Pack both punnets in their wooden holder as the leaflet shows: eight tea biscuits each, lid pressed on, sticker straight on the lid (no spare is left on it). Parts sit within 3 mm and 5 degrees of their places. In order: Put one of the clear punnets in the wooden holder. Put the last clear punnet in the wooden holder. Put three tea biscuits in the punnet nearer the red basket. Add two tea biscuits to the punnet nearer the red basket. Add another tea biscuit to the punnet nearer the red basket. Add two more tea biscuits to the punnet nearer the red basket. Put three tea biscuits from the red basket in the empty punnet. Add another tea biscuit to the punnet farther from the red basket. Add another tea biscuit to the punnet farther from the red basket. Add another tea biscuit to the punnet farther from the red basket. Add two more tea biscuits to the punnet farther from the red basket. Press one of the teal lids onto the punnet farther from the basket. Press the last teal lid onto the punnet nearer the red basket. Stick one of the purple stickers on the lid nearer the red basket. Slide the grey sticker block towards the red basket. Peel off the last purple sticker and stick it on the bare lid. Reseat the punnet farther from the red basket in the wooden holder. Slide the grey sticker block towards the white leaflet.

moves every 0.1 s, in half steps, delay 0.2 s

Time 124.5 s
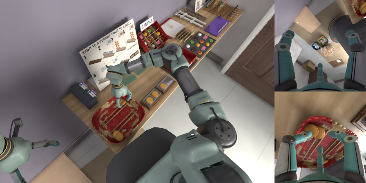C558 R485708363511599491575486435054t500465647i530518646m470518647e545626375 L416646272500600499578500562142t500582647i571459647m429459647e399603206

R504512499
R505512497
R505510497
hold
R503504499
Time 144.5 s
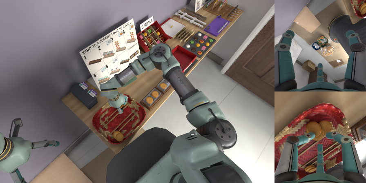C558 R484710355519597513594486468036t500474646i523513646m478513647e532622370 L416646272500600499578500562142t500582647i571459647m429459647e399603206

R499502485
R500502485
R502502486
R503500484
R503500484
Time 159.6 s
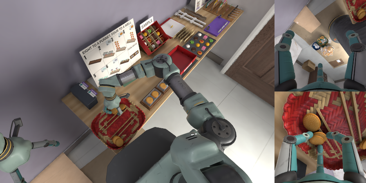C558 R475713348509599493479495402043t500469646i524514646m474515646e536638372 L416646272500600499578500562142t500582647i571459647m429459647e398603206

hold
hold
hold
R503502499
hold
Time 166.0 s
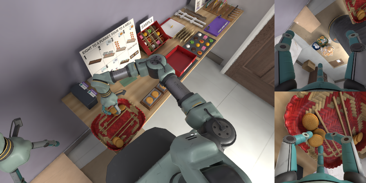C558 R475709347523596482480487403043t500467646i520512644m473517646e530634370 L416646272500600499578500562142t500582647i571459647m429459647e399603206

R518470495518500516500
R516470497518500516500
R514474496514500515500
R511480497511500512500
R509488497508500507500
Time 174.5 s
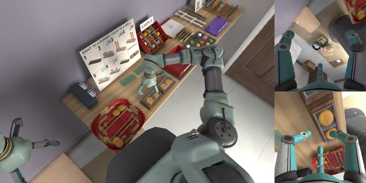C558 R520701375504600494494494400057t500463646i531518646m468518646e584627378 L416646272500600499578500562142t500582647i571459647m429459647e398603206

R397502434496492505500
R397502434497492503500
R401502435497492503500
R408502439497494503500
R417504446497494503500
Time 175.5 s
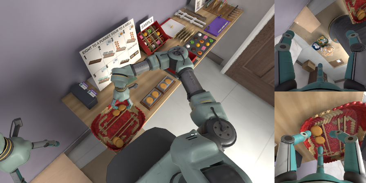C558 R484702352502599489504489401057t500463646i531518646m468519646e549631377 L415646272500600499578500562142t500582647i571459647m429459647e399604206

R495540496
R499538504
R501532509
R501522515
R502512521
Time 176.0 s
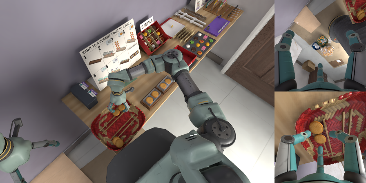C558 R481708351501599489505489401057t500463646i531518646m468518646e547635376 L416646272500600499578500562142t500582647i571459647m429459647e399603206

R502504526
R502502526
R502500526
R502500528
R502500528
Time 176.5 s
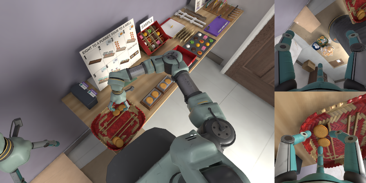C558 R481710355501599489505489401057t500463646i531518646m468518646e548636376 L416646272500600499578500562142t500582647i571459647m429459647e399604206

R502502526
R503502524
R502502521
hold
hold
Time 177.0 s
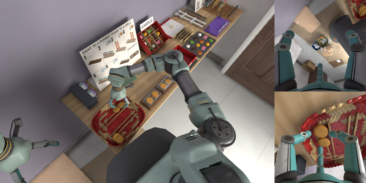C558 R481710360501599489505489401057t500463646i531518646m468518646e548635376 L416646272500600499578500562142t500582647i571459647m429459647e399604206

hold
hold
hold
Rt500499500
R504502501t500499500
Rt500498501
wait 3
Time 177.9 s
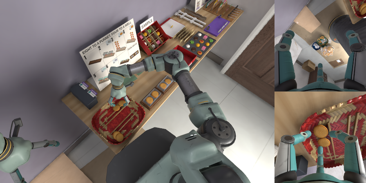C558 R481710362501599489505489401057t500463647i531518646m468518646e549635376 L416646272500600499578500562142t500582647i571459647m429459647e399604206

hold
R503500497
R502498492501500498500
R500494485501498496500
R497492478504498493500t500501499
R488492473505496491500
R481494469508496488500
R478496472508494488500
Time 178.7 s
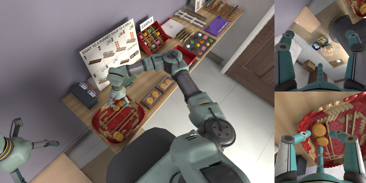C558 R480709360504599491505491401057t500463647i531518646m468518646e546634376 L416646272500600499578500562142t500582647i571459647m429459647e399604206

R479500474507496490500
R485504482504496493500
R493508489
hold
hold
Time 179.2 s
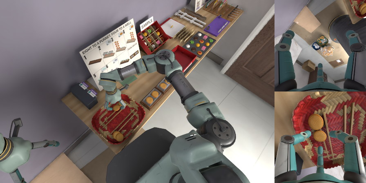C558 R476709355511599495508494400057t500463646i531518646m468518646e537632373 L415646272500600499578500562142t500582647i571459647m429459647e399604206

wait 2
R503504499500502500500t500501500i499499500m501499500
R501506498499504497500t500504499i495497499m506497499
R501510498499508497500t500501500i500499500m501499500
R501514498497510495500t500504499i495497499m505497499
R501516496497510495500t500501501i501500501m499500501
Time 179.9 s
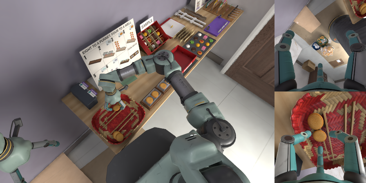C558 R476710355512599495507494400052t500465646i529517646m471517646e536633372 L416646272500600499578500562142t500582647i571459647m429459647e399604206

R501516496497508495500t500502500i497498500m503498500
R503514499t500499501i502501501m498501501
R502514501
R502512501500502500500
R502510501
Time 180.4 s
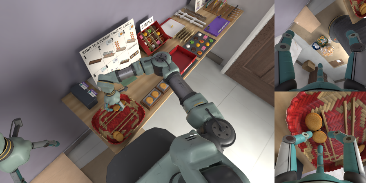C558 R476712355515599492501492400049t500466646i528516646m472516646e534635372 L416646272500600499578500562142t500582647i571459647m429459647e399604206

hold
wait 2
Rt500504500i496498500m504498500
Rt500505500m505497500
Rt500505500i495498500
Rt500505500i495498500m504497500
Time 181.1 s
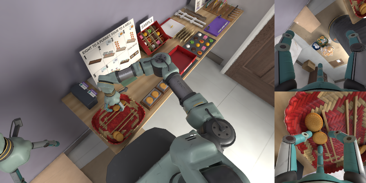C558 R476714355515599492500492400051t500466647i529516647m471517647e534636371 L416646272500600499578500562142t500582647i571459647m429459647e399604206

Rt500503499i496498499m504498499
Rt500506498i493496497m508496497
Rt500505498
Rt500506498i493495497m508495497
Ri493496498
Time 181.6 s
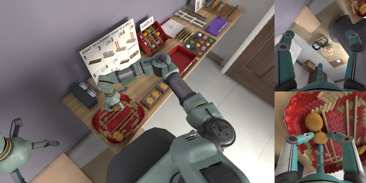C558 R476714355515599492500492400040t500472646i524514646m476514646e534636371 L416646272500600499578500562142t500582647i571459647m429459647e399604206

hold
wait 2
R504500499m507497498
R504498499
R504494499
R503492499
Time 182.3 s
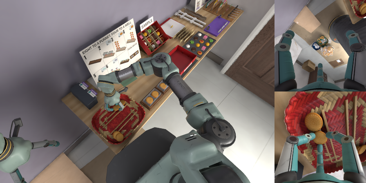C558 R476713355515599492500492400036t500476645i524512646m476512646e534636371 L416646272500600499578500562142t500582647i571459647m429459647e399603206

R503490499m507498498
R503492499
R502494501
R502496501
hold
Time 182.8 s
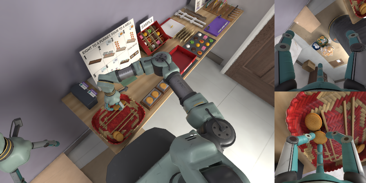C558 R476712355515599492500492400036t500476645i524512646m476512646e535635372 L416646272500600499578500562142t500582647i571459647m429459647e399604206

hold
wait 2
R503502497501504503500
R502502492503508505500i494497498
R502500486506510508500
R504500482507514511500
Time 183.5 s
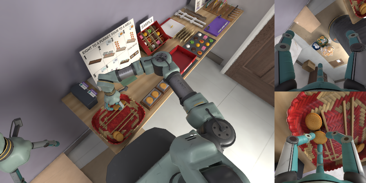C558 R476711354514599493499493400036t500475645i524512646m477512646e535634372 L416646272500600499578500562142t500582647i571459647m429459647e399604206

R503500478508516513500
R503502478508520513500
R502502480508520513500i493498498
R504502482509518511500
R502500486507514511500
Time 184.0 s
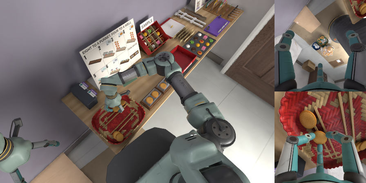C558 R476711351506600497490497401036t500475645i524512646m477512646e538635373 L416646272500600499578500562142t500582647i571459647m429459647e399604206

R503502490
R502504494m506498498
R501506496t500503499
R501506498
R503506499
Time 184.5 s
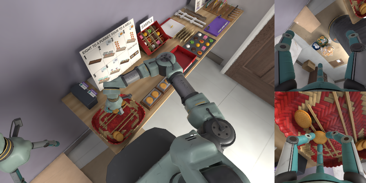C558 R476712349501600500482500402036t500475645i524512646m477512646e540637373 L416646272500600499578500562142t500582647i571459647m429459647e399604206

hold
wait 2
Rt500502500i495498499m505498499
Rt500501500i498499500m502499500
Rt500499500i501500500m499500500
Rt500498500i502501500m498501500
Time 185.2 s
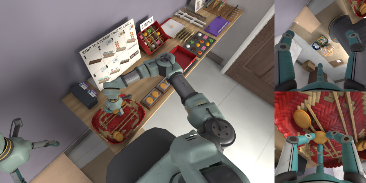C558 R476712349501600500482500402036t500475645i524512646m477512646e540637373 L416646272500600499578500562142t500582647i571459647m429459647e399604206

Rt500496500i503502500m497502500
Rt500493500i505504500m495504500
Rt500493501i504504500m495504500
hold
Rt500497501i501502500m498502500
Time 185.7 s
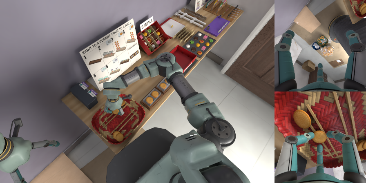C558 R476712349501600500482500402046t500470646i528514647m472515647e540637373 L416646272500600499578500562142t500582647i571459647m429459647e399604206

Rt500498500
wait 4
R502504501
R502508501
R501512503
R503512503
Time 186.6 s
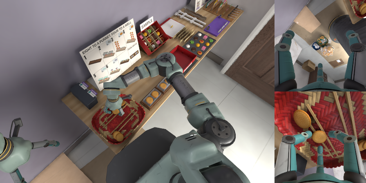C558 R476712349501600500482500402053t500465646i530517647m470517647e540637373 L416646272500600499578500562142t500582647i571459647m429459647e399604206

R503510503
hold
R502504501
hold
hold
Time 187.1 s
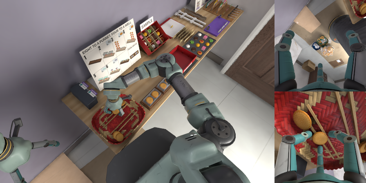C558 R476714350501600500482500402053t500465646i530517647m470517647e540638373 L416646272500600499578500562142t500582647i571459647m429459647e399604206

Rt500505500i496498500m504498500
hold
Ri496498500m504498500
Rt500504500i496498500m504498500
Rt500503499i496498499m504498499
Rt500505498i493496497m507496497
hold
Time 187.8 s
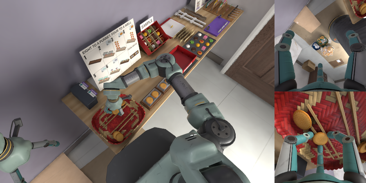C558 R476714350501600500482500402043t500471647i525515647m474515647e540639373 L416646272500600499578500562142t500582647i571459647m429459647e399604206

Rt500506499i493496498m507496498
hold
hold
hold
hold
R503496499
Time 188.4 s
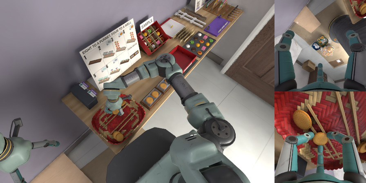C558 R476714350501600500482500402041t500472647i525514646m475515646e540639373 L416646272500600499578500562142t500582647i571459647m429459647e399604206

R503488499500498500500
R503478499500494500500
R504468499500492500500
R504462499500490500500
R504458501500488500500
R506458502500488500500
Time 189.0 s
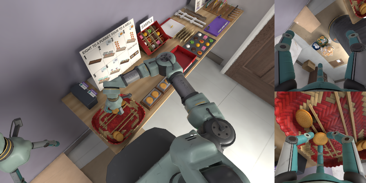C558 R476710349501600500486500401041t500472647i525514646m475515646e540635374 L416646272500600499578500562142t500582647i571459647m429459647e399604206

R509460505500488500500
R518468510500488500500
R529478515500486500500
R544488527500482500500
R558494535500480500500
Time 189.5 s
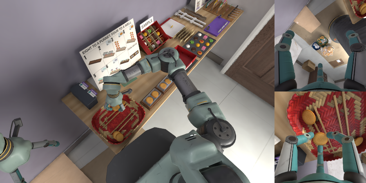C558 R478702351501600500494500400041t500472647i525514646m475515646e543630375 L416646272500600499578500562142t500582647i571459647m429459647e399604206

R568498543500478500500
R575500547500478500500
R578502550500478500500
R578502550500478500500
R579502548500476500500
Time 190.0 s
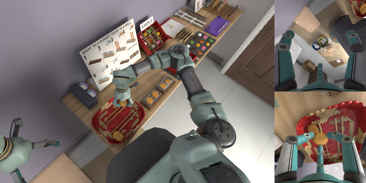C558 R489701358501600500507500400041t500472647i525514646m475515646e553628377 L416646272500600499578500562142t500582647i571459647m429459647e399604206

R581504549500476500500
R582504547500476500500
R581502549500476500500
R581502549500476500500
R581502549501476498500
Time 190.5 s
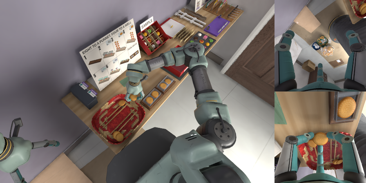C558 R506701369500600500525500403041t500472647i525514646m475515646e573626379 L416646272500600499578500562142t500582647i571459647m429459647e399604206

R579500548500476500500
R579500548500476500500e569486488
R578502550500476500500
R578502550500476500500
R578502550500476500500
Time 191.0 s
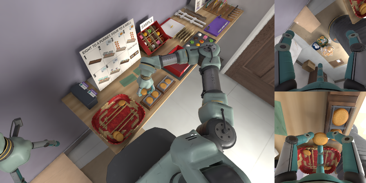C558 R520701378500600500539500408041t500472647i525514646m475515646e586625378 L416646272500600499578500562142t500582647i571459647m429459647e399604206

R578502550500476500500m506495498
R580500551500476500500
R580500551503476499500
R581502549503476499500
R579502548501476498500
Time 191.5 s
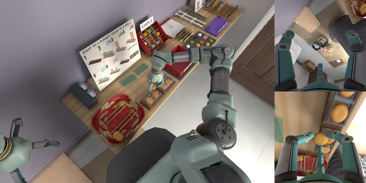C558 R535701388500600500554500416041t500472647i524514646m474514646e600624374 L416646272500600499578500562142t500582647i571459647m429459647e399604206

R578502550500476500500
R578502550500476500500
R576502550500476500500
R571502546500478500500
R561502539500480500500
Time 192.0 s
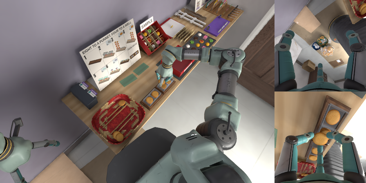C558 R552702400500600500568500427041t500472647i524514646m474514646e612624369 L416646272500600499578500562142t500582647i571459647m429459647e399604206

R549502530502484501500
R536508520502488501500
R525514514
R515518507
R508518502
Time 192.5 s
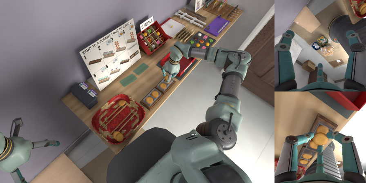C558 R561702406500600501575501434041t500472647i524514646m474514646e616625366 L416646272500600499578500562142t500582647i571459647m429459647e399604206

hold
hold
R501504498
hold
hold
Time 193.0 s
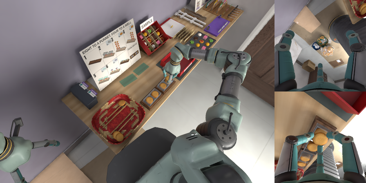C558 R562705407500600501576501435041t500472647i524514646m474514646e616626366 L416646272500600499578500562142t500582647i571459647m429459647e399604206

hold
hold
hold
R501500496
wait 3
R500500500497500503500
R502500501496500507500
R502500501
R503500499498500506500
hold
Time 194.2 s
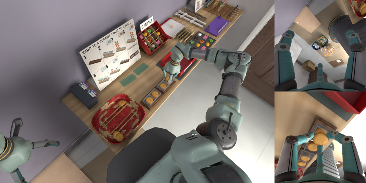C558 R562704406499600500576501435041t500472647i524514646m474514646e617626366 L416646272500600499578500562142t500582647i571459647m429459647e399604206

hold
Rt500506497i495496498m507497498
hold
hold
hold
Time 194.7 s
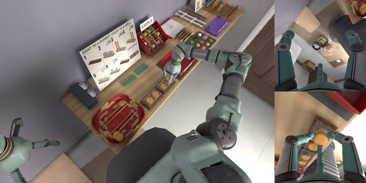C558 R562704406496600499576502435041t500472646i524514646m475515646e618626366 L416646272500600499578500562142t500582647i571459647m429459647e399604206

Rt500504499i495497499m505496499
Rt500501500i498499500m502499500
Rt500499500i501500500m499500500
Rt500498500i502501500m498501500
Rt500497500i503502500m497502500
Rt500496500i504502500m496502500
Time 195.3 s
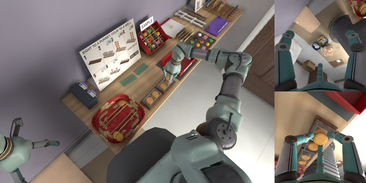C558 R562704407496600499576502435044t500470646i526515647m474516647e618626366 L416646272500600499578500562142t500582647i571459647m429459647e399604206

Rt500496500i504503499
Rt500496501i503502500m497501500
hold
Rt500498500
hold
hold
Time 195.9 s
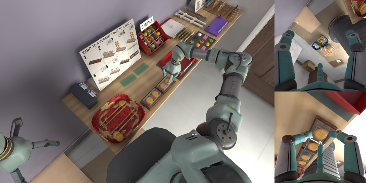C558 R562704407496600499576502435055t500464647i531518647m469518647e618626366 L416646272500600499578500562142t500582647i571459647m429459647e399604206

hold
R501494498
R501486496
R494478492
R487476483e492484504
R472480470
R459488457503500499500t500496501i504502500m496502500
R442496439t500488501i511506500m489506500
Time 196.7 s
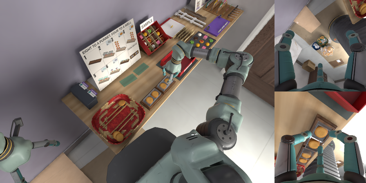C558 R561701405496600499576502435056t500464646i531518647m469518647e618624366 L416646272500600499578500562142t500582647i571459647m429459647e399603206

R429500427t500480500i518510500m482510500
R418502415503500499500t500475500i522513500m478513500
R414502409t500477499i522513499m478513499
R409502404t500484499e436490530
R407502403502500501500t500491499e424488533
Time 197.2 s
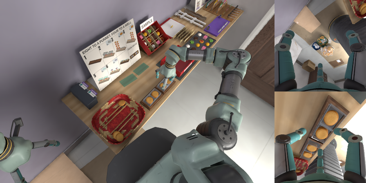C558 R550700395497600500576502435093t500445647i547527647m453527648e614624368 L416646272500600499578500562142t500582647i571459647m429459647e399603206

R408502401t500496500
R407500403503500499500
R409502404
R409504404503498499500
R408502406
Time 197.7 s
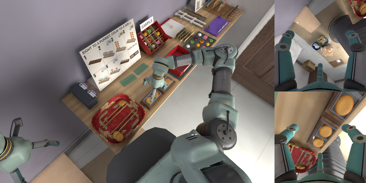C558 R529700374498600502576503435127t500428647i562535646m438536646e596622375 L416646272500600499578500562142t500582647i571459647m429459647e399603206

R409502404502500501500
R408502406502500501500e368500512
R408502406502500501500e362500504
R408502406502500501500
R409502404502500501500
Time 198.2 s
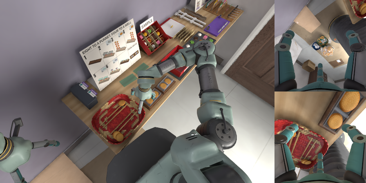C558 R511700356499600504576504435127t500428647i562536646m438536646e571622379 L416646272500600499578500562142t500582647i571459647m429459647e399603206

R409500404502500501500
R410500406502500501500
R417502412503500499500
R424504421
R437504434
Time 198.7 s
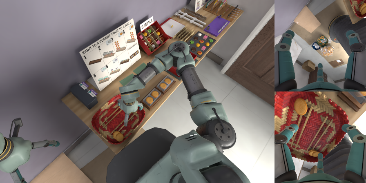C558 R492700337499600506576504435127t500428647i562536646m438536646e544624375 L416646272500600499578500562142t500582647i571459647m429459647e399604206

R452506447502500501500
R465510459
R476518469
R483526480
R491532489
